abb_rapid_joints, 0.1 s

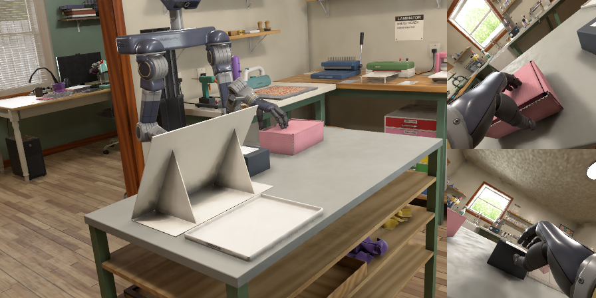R joints -9 -14 29 98 123 -32 -109, 505 -266 928, 87 18 -46, 47 -1 88, 26, tips 15 28 124, 21 68 125, 4 69 125, -12 68 122, -28 69 109. L joints -27 20 -11 101 -30 -78 37, 519 13 931, 30 2 -96, -95 -6 -30, 91, tips 15 6 124, 21 -100 125, 4 -100 125, -13 -100 122, -28 -99 105. Torso joints 590. Base. Camera 1645 -1496 1385, -66 70 -27, 74 66 -9
T_ROB_R: MoveAbsJ [-8.7,-13.7,29.5,97.8,122.8,-31.8,-109.1], vmax, fine, tool0;
T_ROB_R: g_MoveTo 25.6;
T_ROB_R: Set_thumb [15.2,27.8,123.8];
T_ROB_R: Set_index [20.8,68.3,125.3];
T_ROB_R: Set_middle [4.1,68.6,125.1];
T_ROB_R: Set_ring [-12.5,67.6,121.9];
T_ROB_R: Set_little [-27.5,69.4,109.1];
T_ROB_L: MoveAbsJ [-26.9,20.4,-10.8,101.3,-30.0,-78.2,36.8], vmax, fine, tool0;
T_ROB_L: g_MoveTo 90.8;
T_ROB_L: Set_thumb [14.9,5.7,124.4];
T_ROB_L: Set_index [21.0,-99.8,124.9];
T_ROB_L: Set_middle [4.0,-100.4,125.3];
T_ROB_L: Set_ring [-13.0,-99.6,121.7];
T_ROB_L: Set_little [-27.5,-99.3,105.0];
Set_torso [590.0];
Set_base [0.0,0.0,0.0];

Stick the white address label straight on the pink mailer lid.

T_ROB_R: MoveAbsJ [-9.6,-10.3,30.6,95.6,119.7,-31.6,-107.3], vmax, fine, tool0;
T_ROB_R: g_MoveTo 20.9;
T_ROB_R: Set_thumb [15.2,28.9,124.1];
T_ROB_R: Set_index [20.8,66.1,125.2];
T_ROB_R: Set_middle [4.1,64.1,125.1];
T_ROB_R: Set_ring [-12.5,64.6,121.9];
T_ROB_R: Set_little [-27.5,66.6,109.1];
T_ROB_L: MoveAbsJ [-26.8,20.4,-10.6,100.9,-29.3,-78.7,36.6], vmax, fine, tool0;
T_ROB_L: g_MoveTo 75.5;
T_ROB_L: Set_thumb [15.4,5.5,124.1];
T_ROB_L: Set_index [21.0,-100.2,124.9];
T_ROB_L: Set_middle [4.2,-87.4,126.1];
T_ROB_L: Set_ring [-13.0,-99.7,121.7];
T_ROB_L: Set_little [-27.5,-99.5,105.3];
Set_base [0.1,-0.1,0.0];
